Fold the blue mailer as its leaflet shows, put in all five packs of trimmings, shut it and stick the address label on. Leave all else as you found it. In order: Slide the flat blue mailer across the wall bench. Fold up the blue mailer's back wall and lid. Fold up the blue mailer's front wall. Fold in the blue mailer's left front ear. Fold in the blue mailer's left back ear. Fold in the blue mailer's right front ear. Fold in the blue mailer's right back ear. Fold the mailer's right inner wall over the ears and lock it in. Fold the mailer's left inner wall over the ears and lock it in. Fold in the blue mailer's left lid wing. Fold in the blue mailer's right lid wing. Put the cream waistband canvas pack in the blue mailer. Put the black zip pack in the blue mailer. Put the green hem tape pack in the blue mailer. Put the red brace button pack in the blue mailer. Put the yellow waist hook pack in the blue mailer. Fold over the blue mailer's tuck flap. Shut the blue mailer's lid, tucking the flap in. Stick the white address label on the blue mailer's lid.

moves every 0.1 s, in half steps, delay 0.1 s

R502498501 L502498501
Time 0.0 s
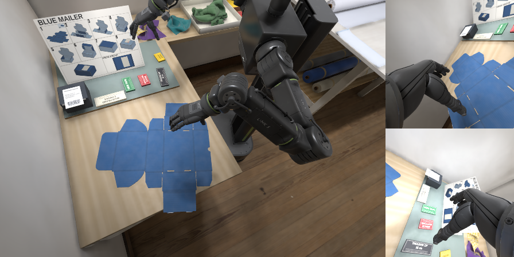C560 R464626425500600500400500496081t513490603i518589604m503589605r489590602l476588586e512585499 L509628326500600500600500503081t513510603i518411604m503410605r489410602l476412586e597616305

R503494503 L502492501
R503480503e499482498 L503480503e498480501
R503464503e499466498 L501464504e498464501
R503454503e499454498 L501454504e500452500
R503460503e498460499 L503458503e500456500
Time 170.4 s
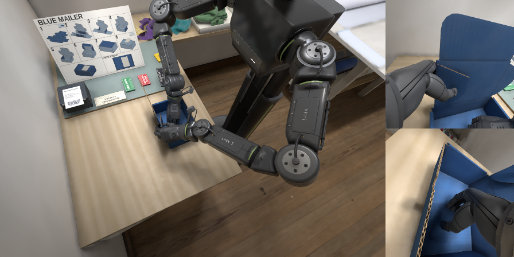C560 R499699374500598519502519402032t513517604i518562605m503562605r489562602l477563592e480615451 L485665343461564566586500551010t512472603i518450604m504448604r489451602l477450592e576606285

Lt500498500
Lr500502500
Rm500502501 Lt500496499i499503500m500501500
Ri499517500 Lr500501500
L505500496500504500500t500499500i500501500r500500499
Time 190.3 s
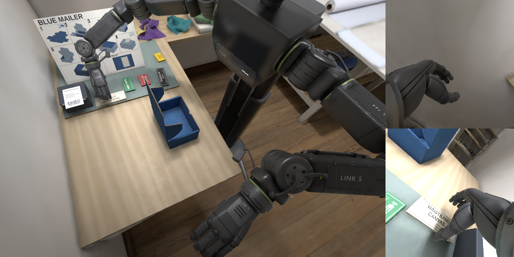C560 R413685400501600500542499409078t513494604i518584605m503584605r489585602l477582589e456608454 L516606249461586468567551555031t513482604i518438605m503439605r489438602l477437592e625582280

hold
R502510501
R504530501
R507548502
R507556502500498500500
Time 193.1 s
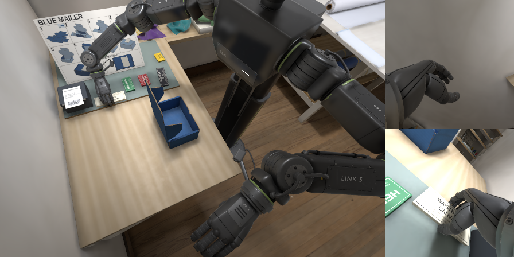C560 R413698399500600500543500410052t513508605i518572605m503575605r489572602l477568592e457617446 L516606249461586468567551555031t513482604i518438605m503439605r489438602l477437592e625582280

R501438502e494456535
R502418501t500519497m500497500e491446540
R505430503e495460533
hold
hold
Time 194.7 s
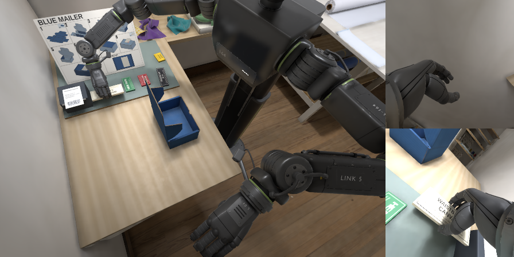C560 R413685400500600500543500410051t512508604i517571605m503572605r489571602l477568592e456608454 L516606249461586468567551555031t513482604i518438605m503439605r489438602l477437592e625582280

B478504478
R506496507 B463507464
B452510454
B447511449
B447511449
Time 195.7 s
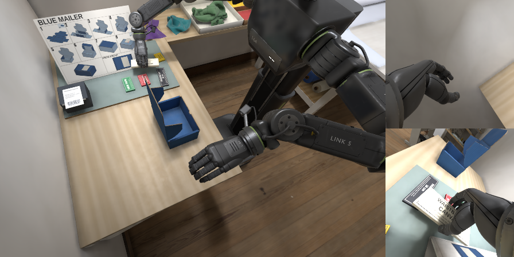C560 R453685455500600500519500402051t512508604i517571605m503572605r489571602l477568592e508608497 L515605284454586478578551536031t513482604i518438605m503439605r489438602l477437592e627582286

hold
hold
hold
hold
hold
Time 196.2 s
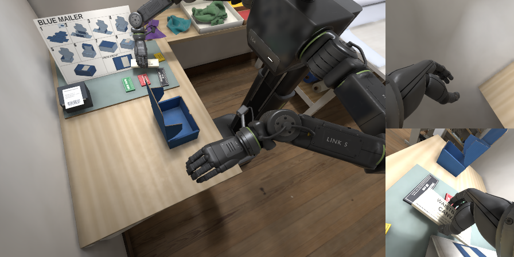C560 R452686455500600500519500402051t512508605i518571606m503572605r489571602l477568592e508608497 L514606284454586479578551536031t513482604i518438605m503439605r489438602l477437592e627582286

hold
R533486469500510500500
R566472443500520500500
R596460421500526500500
R608456414498530501500 L507496502
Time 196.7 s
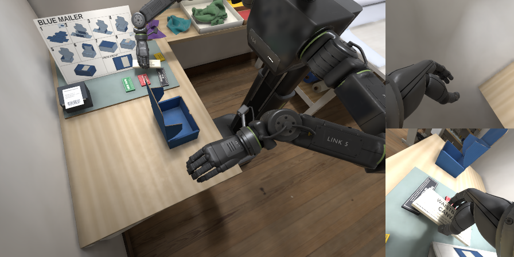C560 R456684451500600501514501401051t512508605i518571606m503572605r489571602l477568592e510606501 L514606284454586479578551536031t513482604i518438605m503439605r489438602l477437592e627582286

R608456407498532501500
R604460402498532499500e510468520
R598466396498534499500e496478501
R594472388498538499500
R590478383498540499500
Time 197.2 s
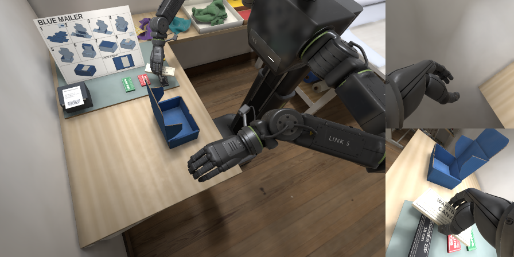C560 R477676432499600502491502400051t512508605i518571606m503572605r489571602l477568592e515598509 L514606284454586479578551536031t513482604i518438605m503439605r489438602l477437592e627582286

R587482378496542499500
R582488377496544501500
R576492377496546501500
R570492377496548501500t502519498r500496500
R563492375496548501500
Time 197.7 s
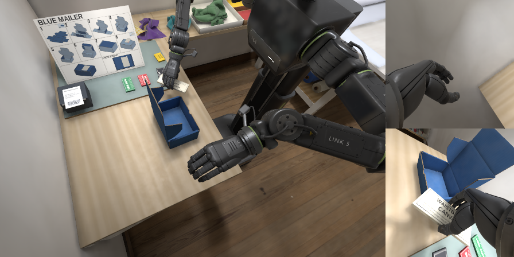C560 R495674407501600502462502407051t512508605i518571606m503572605r489571602l477568592e508605498 L514606284454586479578551536031t513482604i518438605m503439605r489438602l477437592e627582286

R553498371497550503500e471578360
R540504367497552503500e480572343
R514514366499552502500
R494520376498550501500
R487516414500536500500
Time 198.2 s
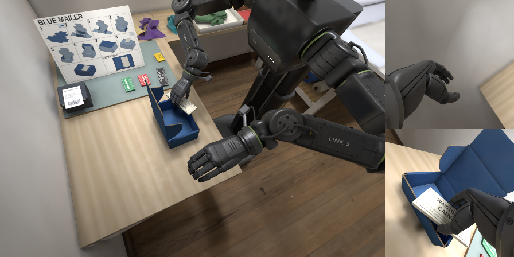C560 R504674379500600500432500427051t514508605i518571606m503572605r489571602l477568592e502621470 L514606284454586479578551536031t513482604i518438605m503439605r489438602l477437592e627582286

R491508457t499519497
hold
hold
hold
R501500502
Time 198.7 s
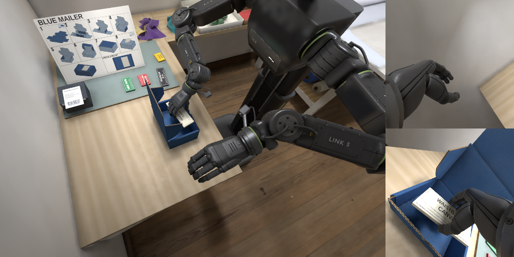C560 R503676368500600500421501438051t513508605i518571606m503572605r489571602l477568592e504625457 L515606284454586479578551536031t513482604i518438605m503439605r489438602l477437592e627582286

hold
R501500502
R499500504
R497502505
hold
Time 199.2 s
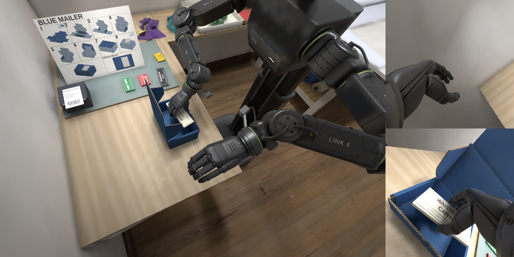C560 R503676368500600500421501438051t513508604i518571606m503572605r489571602l477568592e504626456 L515606283454586479578551536031t513482604i518438605m503439605r489438602l477437592e627582286

hold
R501498502
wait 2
R491524497
R481550491
R481572491
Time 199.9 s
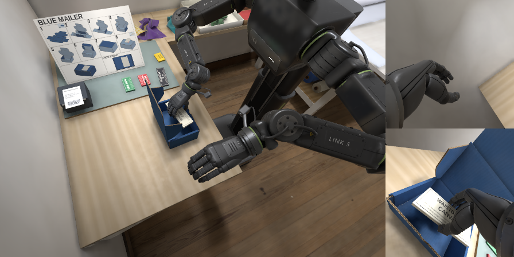C560 R502677368500600500421501438051t513508604i518571606m503572605r489571602l477568592e504626456 L515606284454586479578551536031t513482604i518438605m503439605r489438602l477437592e627582286

R488580495e517526489
R493584498e519528488
R498582499e519528488
R498562501
R501542502
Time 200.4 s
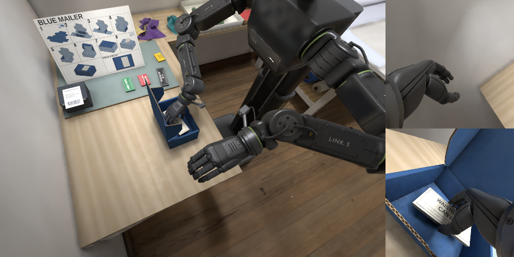C560 R499694366500600501421501438051t513508604i518571606m503572605r489571602l477568592e507631454 L515606284454586479578551536031t513482604i518438605m503439605r489438602l477437592e627582286

R501526502
R501518502t499514498i500491499m500498499r500497500
Rt500505500i500497500m500499500r500499500
R501504502t500499500i500501500m500501500r500501500l500501500
Ri500502500l500502500
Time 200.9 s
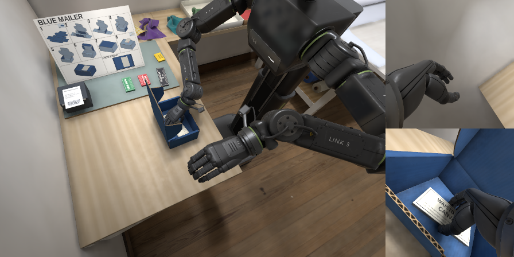C560 R499700365500600501421501438052t512507604i518571606m503572605r489571602l477568592e509634453 L515606284454586479578551536031t513482604i518438605m503439605r489438602l477437592e627582286

Rt500499500i500502500m500502500r500502500l500503500
Rt500499500i500503500m500503500r500503500l500503500
Rt500494500i500506500m500507500r500506500l500507499
Rt500492500i500510500m500510500r500507500l500510498
Rt500494500i500510499m500510500
Ri500503500m500509500
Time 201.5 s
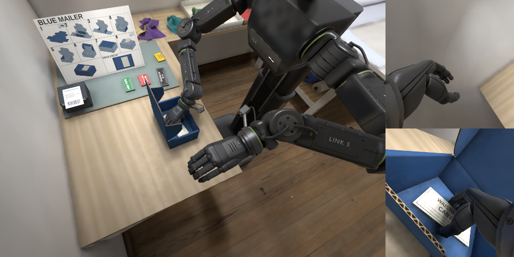C560 R499700365500600500421500438065t513501605i518579606m503577605r489578602l477577591e509634453 L515606284454586479578551536031t513482604i518438605m503439605r489438602l477437592e627582286

Ri500497500r501501500
hold
Rm501501500
Rm501500500
Rm501499500
Rm500498501
R501500502
Rm500497501
Rm500496500
